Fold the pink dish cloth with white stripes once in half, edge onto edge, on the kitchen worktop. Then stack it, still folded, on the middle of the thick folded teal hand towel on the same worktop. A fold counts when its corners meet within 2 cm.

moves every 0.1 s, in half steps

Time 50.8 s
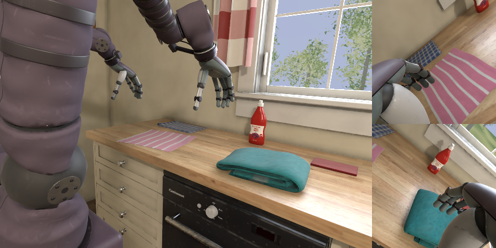C512 R517522417500600500564500577114t515476637i521609641m504609641r487610636l472611618e468456311 L434525489500600500436500423114t515524637i521391641m504391641r487390636l472389618e350456410

R504502501t500501500i500499500m500499500r500499500l500499500 L504502501t500499500i500501500m500501500r500501500l500501500
R500504514t500511502i500488500m500488500r500488500l501490503 L504504508t500489502i500512500m500512500r500512500l501510503
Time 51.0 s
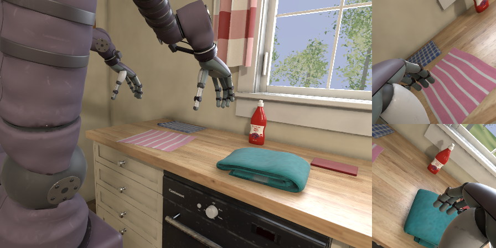C512 R517522417500600500564500577114t515477638i521608641m504609641r487609636l472610619e468456311 L434525489500600500436500423114t515523638i521392641m504392640r487391636l472390619e350456410

R495508540t500512502l501489502 L505506521t500488502l501511502
R487514569500498500500t500516501i500489500m500488500r500488500l500485501 L507512536t500484501i500511500m500512500r500512500l500515501
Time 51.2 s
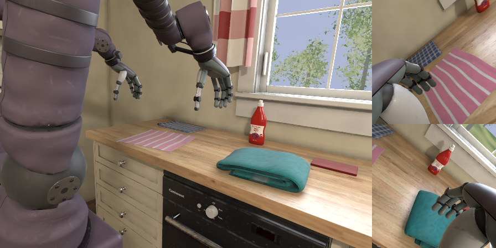C512 R516522420500600500564500577097t515487639i521598641m504598641r487599636l473600621e469456312 L435525491500600500436500423096t515513639i521402641m504402640r487401636l473400621e350456410

R482518591t500514500i500488500m500488500r500488500l500488500 L511518548500498500500t500486500i500512500m500512500r500512500l500512500
R478522604500496500500t500512500i500488500m500488500r500488500l500489500 L512522554500496500500t500488500i500512500m500512500r500512500l500511500
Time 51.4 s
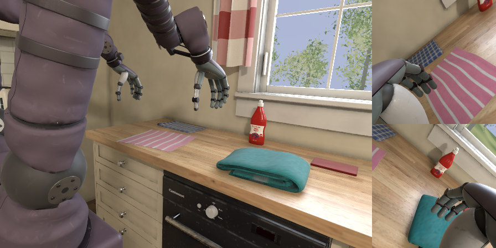C512 R514523428500600500563500577079t515497639i521590641m504591641r487591636l473591621e472456317 L435527495500600500437500423079t515503639i521410641m504409641r488409636l473409621e352456412

R477524610500494500500t500512500i500488500m500488500r500488500l500488500 L511522556t500488500i500512500m500512500r500512500l500512500
R477526610502492501500t500511500i500488500m500488500r500488500l500488500 L511522556500494500500t500489500i500512500m500512500r500512500l500512500
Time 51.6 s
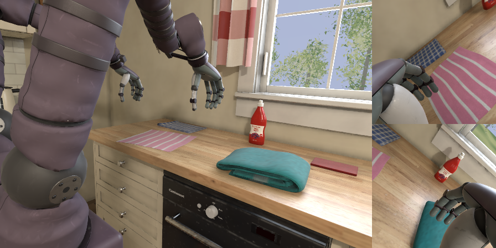C512 R512525437500600499562500579065t515504640i521583641m504583641r488584636l473583621e476457325 L436528499500600500438500422064t515496640i521417641m504417641r488416636l473417621e355457415

R478528611502492501500t500510500i500488500m500488500r500488500l500489500 L510526557500494500500t500490500i500512500m500512500r500512500l500511500
R477530610502492501500t500507500i500489500m500489500r500490500l500495500 L510528557500492500500t500493500i500511500m500511500r500510500l500505500
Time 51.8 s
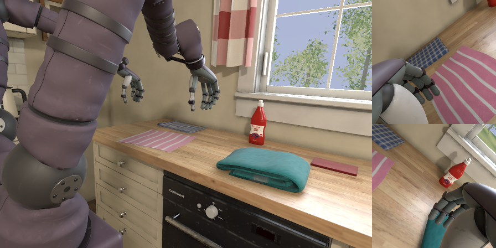C512 R510527447500600500560500580050t515510640i521575641m504575641r487575636l473576621e480458332 L436530504500600500439500421050t515490640i521425641m504425641r488424636l473424621e358457418

R477534610500490500500i500495500m500495500r500495500l500496500 L511530556502492501500i500505500m500505500r500505500l500504500
R478536608500490500500t500497500i500498499r500497500 L511532556502490501500t500503500i500502499r500503500
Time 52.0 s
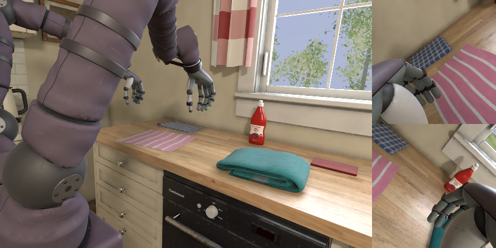C512 R508530456500600499558501582044t515512640i521571641m504572641r488572636l473575621e482460340 L437533509500600500441500419044t515488640i521429641m504429641r488428636l473425621e360458421

R478536608500488500500t500510499i500491498m500496499 L511534556502490501500t501490499i500509498m500504499
R479540606503490499500t500501500i500499500m500499500 L511536556500490500500t500499500i500501500m500501500
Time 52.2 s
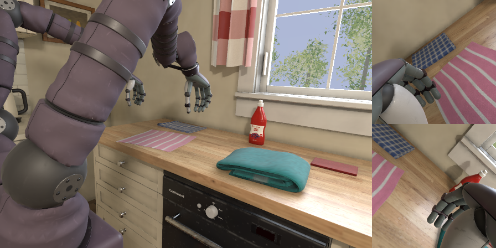C512 R506533465500600499555501584038t515516639i521566639m504570640r488571636l473574621e484463348 L438535513500600500444500417037t516484639i521433639m504431640r488429636l473426621e363459424

R477542605503490499500t500501500 L511538556500490500500t500499500
R478546604503490499500 L510540553500490500500
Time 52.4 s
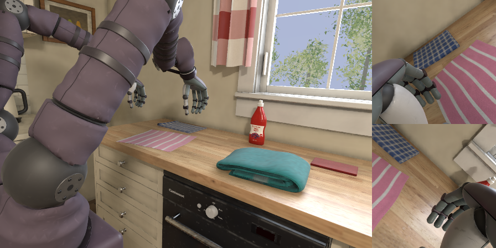C512 R504536473500600500553500585041t515514639i521570640m504570641r488571636l473574621e486466356 L438538518500600500446500416041t515486639i521430640m504430640r488429636l473426621e366460427

R477546605502488501500 L510542553500490500500
R480552602500490500500 L511546551500490500500
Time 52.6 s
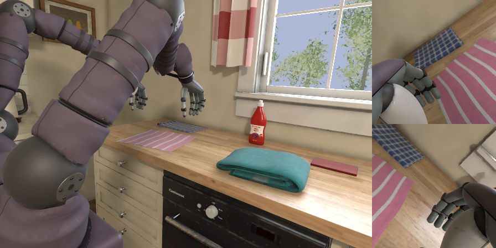C512 R502540482500600500550500587042t515513639i521570640m504570641r488571636l473574621e486470364 L439541522500600499448500414042t515487639i521430640m504430641r488429636l473426621e369461430

R480554602502490501500 L510550553502490501500
R480560598500492500500 L509556552502490501500
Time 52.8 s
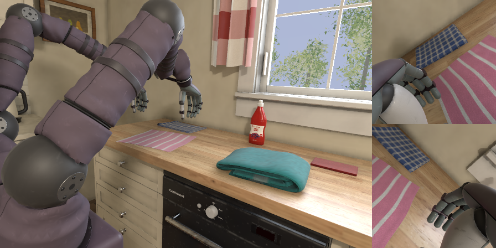C512 R500544491500600499547501588042t515513639i521570640m504570641r488571636l473574621e486475372 L439546527500600500451500413042t515487639i521430640m504430641r488429636l473426621e372463434

R482566594502492501500 L508560549502490501500
R481572589 L510566546500490500500
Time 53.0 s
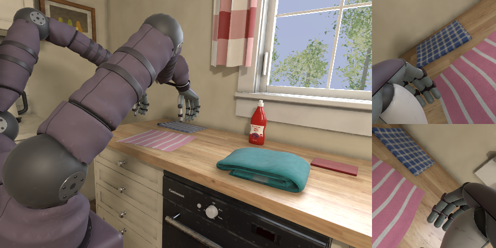C512 R498549498500600499545501589042t515513639i521570640m504570641r488571636l473574621e486480380 L440550531500600500453500411042t515487639i521430640m504430641r488429636l473426621e375465437

R483580583503494499500 L508572542500492500500
R487578569e483566568 L508572534500494500500
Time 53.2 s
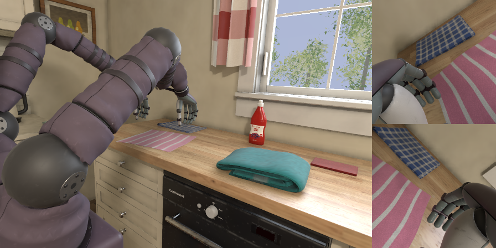C512 R496556505500600500544501590042t515513639i521570640m504570641r488571636l473574621e484486387 L440556534500600499456499410042t515487639i521430640m504430641r488429636l473426621e379467440

R490572554e485556555 L507566526
R497552534 L506548516
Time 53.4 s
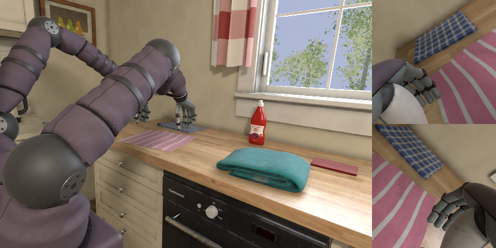C512 R495561510500600500543500590042t515513639i521570640m504570641r488571636l473574621e484491392 L440562537500600499456499410042t515487639i521430640m504430641r488429636l473426621e381470442

L504528508
R501512506500500500500
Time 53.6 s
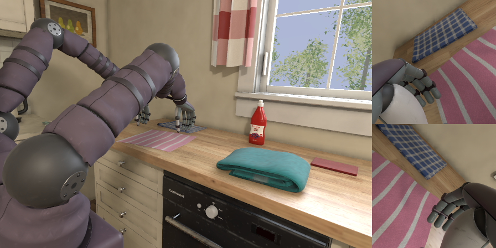C512 R495564511500600500543500590042t515513639i521570640m504570641r488571636l473574621e483494394 L441564537500600499456499410042t515487639i521430640m504430641r488429636l473426621e383470443

hold
hold
hold
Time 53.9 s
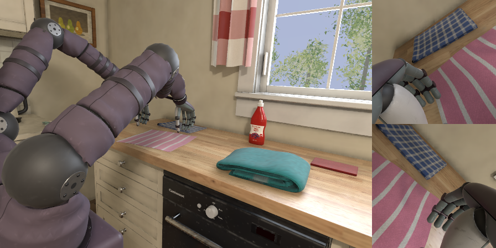C512 R495564511500600500543500590042t515513639i521570640m504570641r488571636l473574621e483494394 L441564537500600500456500410042t515487639i521430640m504430641r488429636l473426621e383471443

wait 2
R506506499 L506504499
R507506500 L507504500
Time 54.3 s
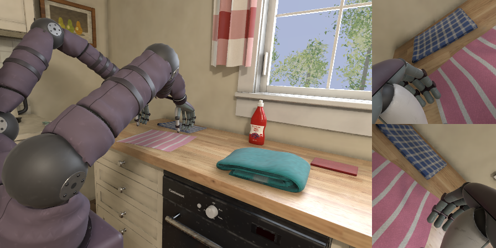C512 R495564511500600500543500590042t515513639i521570640m504570641r488571636l473574621e483494394 L441564537500600500456500410042t515487639i521430640m504430641r488429636l473426621e383471443

hold
hold
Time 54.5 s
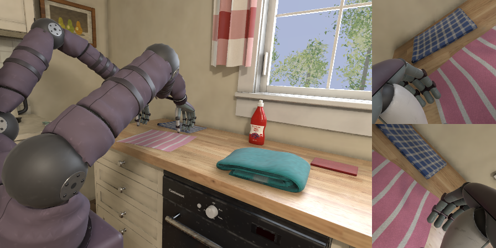C512 R495564511500600500543500590042t515513639i521570640m504570641r488571636l473574621e483494394 L441564537500600500456500410042t515487639i521430640m504430641r488429636l473426621e383471444

hold
hold
R502514501 L503514499
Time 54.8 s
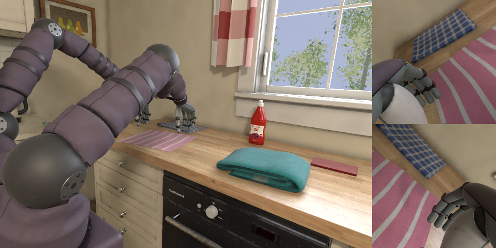C512 R495564511500600500543500590042t515513639i521570640m504570641r488571636l473574621e483494394 L441564537500600500456500410042t515487639i521430640m504430641r488429636l473426621e383471444

R500534500 L502534501
R499552502 L499554502
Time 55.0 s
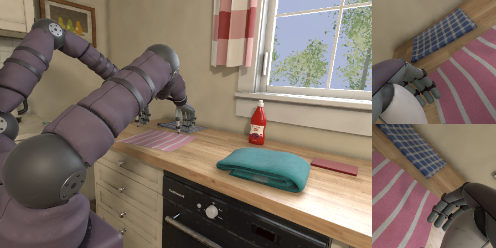C512 R495566511500600500543500590042t515513639i521570640m504570641r488571636l473574621e483494394 L441565537500600500456500410042t515487639i521430640m504430641r488429636l473426621e384471444

R499562502 L499564502
R502558501 L500560500
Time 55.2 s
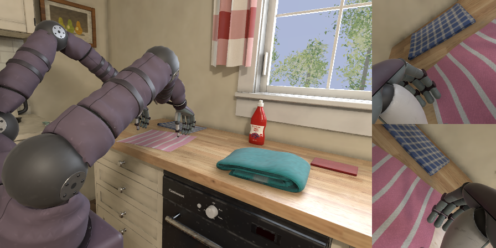C512 R495570511500600500543500590042t515513639i521570640m504570641r488571636l473574621e483496395 L441571538500600500456499410042t515487639i521430640m504430641r488429636l473426621e386472445

R500550500 L503550499
R503536499 L503536499
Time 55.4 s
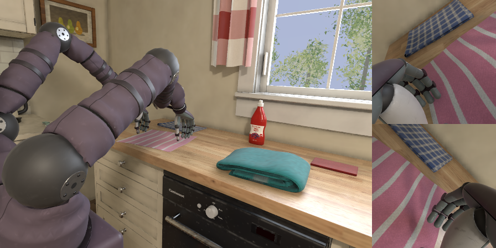C512 R495575511500600500543500590042t515513639i521570640m504570641r488571636l473574621e483497396 L441575537500600499456499410042t515487639i521430640m504430641r488429636l473426621e388473445

R502524501 L503524499
R503516499 L503516499
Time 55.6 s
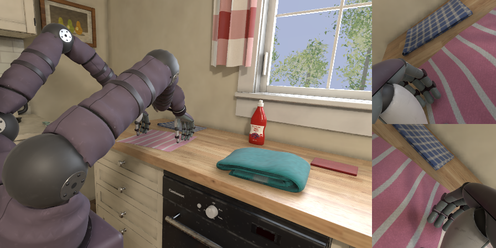C512 R495577511500600500543500590042t515513639i521570640m504570641r488571636l473574621e483497396 L441577537500600500456499410042t515487639i521430640m504430641r488429636l473426621e390474446

R503514499 L502512501
R503512499 L503510499
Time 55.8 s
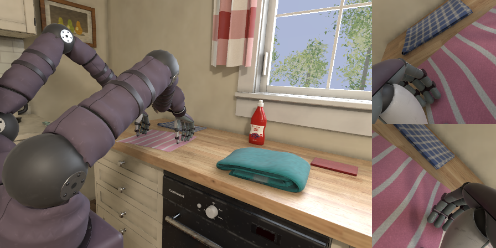C512 R495578511500600500543500590042t515513639i521570640m504570641r488571636l473574621e483498396 L441578537500600500456500410042t515487639i521430640m504430641r488429636l473426621e391474446

R503512499 L503510499
Rt500505500i500495500m500495500r500495500l500495500 L503508499t500495500i500505500m500505500r500505500l500505500
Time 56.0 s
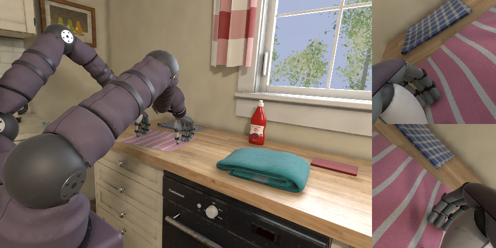C512 R495578511500600500543500590042t515513639i521570640m504570641r488571636l473574621e483498396 L440578538500600500456500410042t515487639i521430640m504430641r488429636l473426621e391474446

R503510499 L503508499
Ri500495500m500495500r500495500l500495500 L503508499500500500500m500505500r500505500l500505500
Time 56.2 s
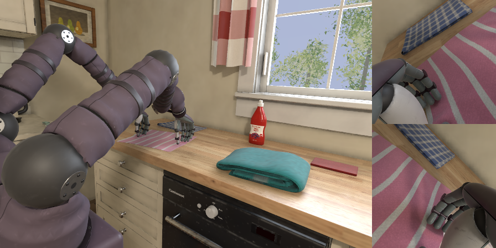C512 R495578511500600500543500590036t515516639i521566640m504567641r488567636l473570621e483498396 L441578538500600500456500410035t515483640i521434640m504433641r488433636l473430621e391474446

Rt500504500i500495500m500495500r500495500l500495500 L503510499t500496500i500504500m500505500r500505500l500505500
Rt500504500m500495500r500495500l500495500 Li500504500m500505500r500505500l500505500
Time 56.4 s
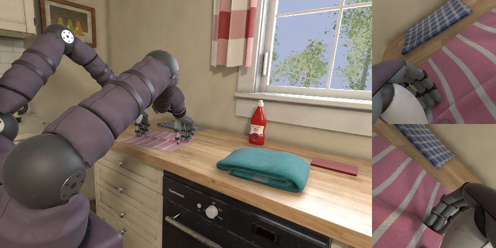C512 R495578511500600500543500590032t515517639i521564640m504564641r488565636l473567621e483498396 L441578538500600500456500410031t515482639i521435640m504436641r488435636l473433621e391474446

R504512501t500504500i500496500m500495500r500495500l500495500 Lt500496500i500504500m500505500r500505500l500505500
Rt500504500i500496500m500495500r500495500l500495500 Lt500496500i500504500m500505500r500505500l500505500
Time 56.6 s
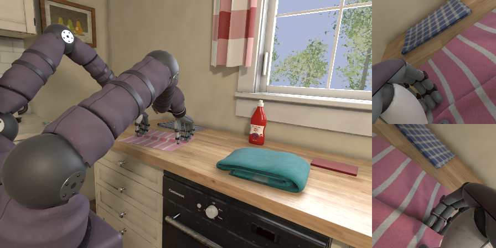C512 R495578511500600500543500590027t515519639i521561640m504561641r488561636l473564621e483498397 L441578537500600500456500410027t515481639i521438640m504439640r488439636l473436621e391474446

Rt500504500i500496500m500495500r500495500l500495500 Lt500496500i500504500m500505500r500505500l500505500
Rt500504500i500496500m500495500r500495500l500495500 Lt500496500i500504500m500505500r500505500l500505500
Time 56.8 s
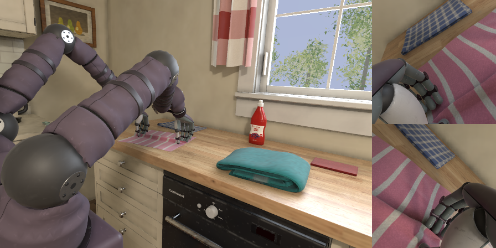C512 R495578511500600500543500590023t515521639i521558640m504558641r488558636l473561621e483498397 L441578537500600500456500410022t515479639i521441640m504443641r488442636l473439621e391474446

Rt500505500i500496500m500495500r500495500l500495500 Lt500495500i500504500m500505500r500505500l500505500
R503510499t500505500i500496500m500495500r500495500l500495500 Li500504500m500505500r500505500l500505500
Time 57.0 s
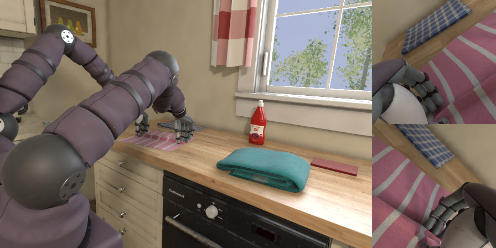C512 R495578511500600500543500590018t515522639i521556640m504554641r488555636l473557621e483498397 L441579537500600500456500410018t515477639i521444640m504446641r488445636l473443621e391474446

Rt500505500i500496500m500495500r500495500l500495500 Lt500495500i500504500m500505500r500505500l500505500
R503512499t500505500i500496500m500495500r500495500l500495500 Lt500495500i500504500m500505500r500505500l500505500
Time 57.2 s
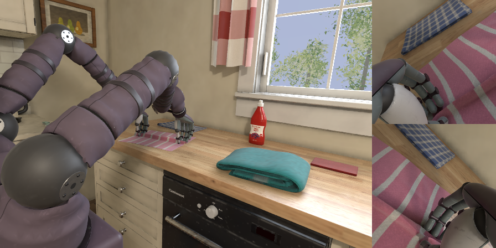C512 R495578511500600500543500590012t515525639i521553640m504551641r487551636l473554621e483498397 L441579537500600500456500410013t515475639i521446640m504449641r488449636l473446621e391474446

Rt500505500i500496500m500495500r500495500l500495500 Lt500495500i500504500m500505500r500505500l500505500
Rt500505500i500496500m500495500r500495500l500495500 L502508501t500495500i500504501m500505500r500505500l500505500
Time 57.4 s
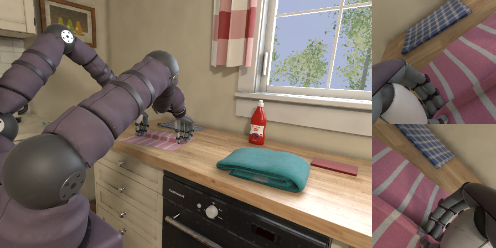C512 R494578511500600500543500590007t515527639i521550640m504548641r487548636l473551621e483498397 L441578537500600500456500410007t515473640i521449640m504452641r487452636l473449621e391474446

R504510501t500505500i500496500m500495500r500495500l500495500 Lt500495500i500504501m500505500r500505500l500505500
Rt500505500i500496500m500495500r500496500l500495500 Lt500495500i500504500m500505500r500504500l500505500
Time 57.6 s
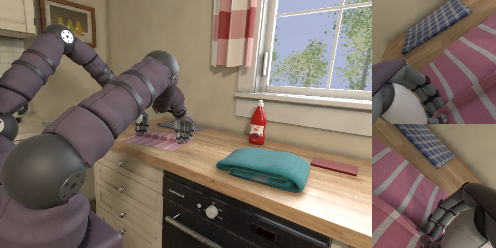C512 R494578511500600500543500590002t515530639i521548640m504545641r487545636l473548621e483498397 L441578537500600500456500410002t515470640i521452641m504455641r487455636l473452621e391474446

Rt500505500i500496500 Lt500494500i500505500
R503512499t500501500i500496500 Lt500494500i500505500
